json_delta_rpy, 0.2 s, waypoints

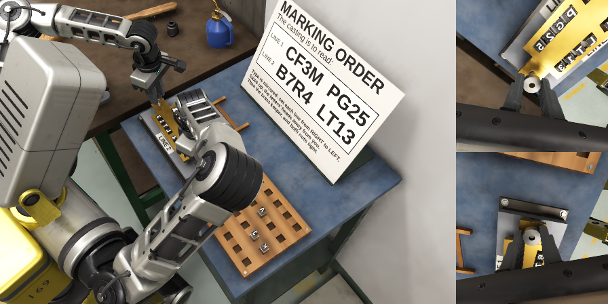R 383 -69 54, 0 0 -100, -98 -19 0, 24. L 436 150 73, -1 0 -100, -96 -28 1, 24. Base. Camera 52 -487 912, 38 37 -85, 67 -74 -2

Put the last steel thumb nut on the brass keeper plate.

{"right": {"position": {"x": -0.1, "y": 0.0, "z": 0.1}, "grip": 0.00}, "left": {"position": {"x": 0.0, "y": 0.0, "z": -5.0}, "grip": 0.00}, "base": {"forward": -0.1, "left": -0.1, "turn_left": 0.0}}
